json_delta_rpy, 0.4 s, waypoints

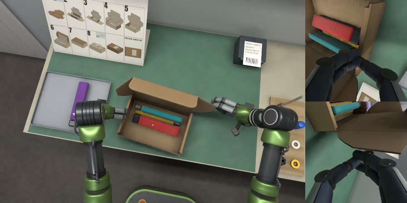R 646 -65 912, 29 86 -42, 14 40 91, 0, tips 0 -1 143, 12 3 146, -12 4 145. L 557 273 866, 23 -53 -82, 11 85 -51, 0, tips 0 1 144, 12 -2 146, -12 -4 145. Base. Camera 391 128 1760, 25 4 -97, 19 -98 1

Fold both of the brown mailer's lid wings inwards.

{"right": {"position": {"x": -6.0, "y": 6.0, "z": 0.3}, "rotation": {"roll": 0.5, "pitch": -0.3, "yaw": 0.3}, "thumb": {"thumb_x": 0.0, "thumb_y": 10.9, "thumb_z": -6.0}, "index": {"index_x": 0.0, "index_y": -10.7, "index_z": -4.9}, "middle": {"middle_x": 0.0, "middle_y": -8.6, "middle_z": -3.8}}, "left": {"position": {"x": -0.6, "y": 1.0, "z": -13.4}, "thumb": {"thumb_x": 0.0, "thumb_y": -11.9, "thumb_z": -6.6}, "index": {"index_x": 0.0, "index_y": 10.8, "index_z": -5.2}, "middle": {"middle_x": 0.0, "middle_y": 8.2, "middle_z": -4.2}}, "base": {"forward": 0.2, "left": 0.0, "turn_left": 0.0}}
